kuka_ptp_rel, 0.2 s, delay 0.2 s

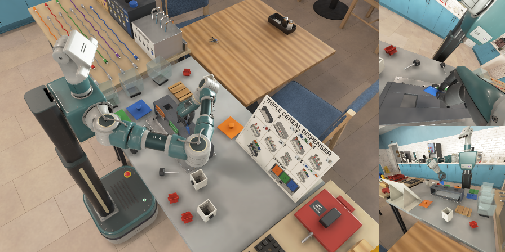R joints 85 53 -87 101 122 -105 -105, 402 -189 186, -4 -5 -100, -93 36 2, 0, tips 15 36 125, 17 51 125, 6 44 69, -10 41 61, -22 40 56. Torso joints 653. Base. Camera -67 -862 1320, 34 47 -82, 81 -59 0

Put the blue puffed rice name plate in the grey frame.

PTP_REL {A1 0.40, A2 2.09, A3 -2.35, A4 1.78, A5 -2.34, A6 0.12, A7 -4.68}
GRIP(0.2)
